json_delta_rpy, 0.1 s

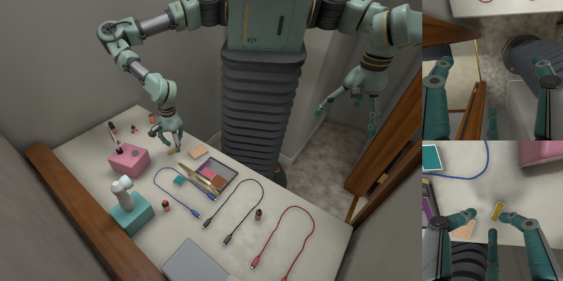R 378 -301 58, 0 0 -100, -78 -63 0, 41, tips 0 -41 147, 19 11 147, -19 11 147. L 359 275 260, 0 0 -100, 0 -100 0, 142, tips 0 82 147, 71 -41 147, -71 -41 147. Base. Camera 950 4 652, -71 -18 -68, -22 97 -3

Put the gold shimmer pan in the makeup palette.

{"right": {"position": {"x": -0.4, "y": -2.6, "z": -3.3}, "rotation": {"roll": 0.0, "pitch": 0.0, "yaw": 1.3}}}
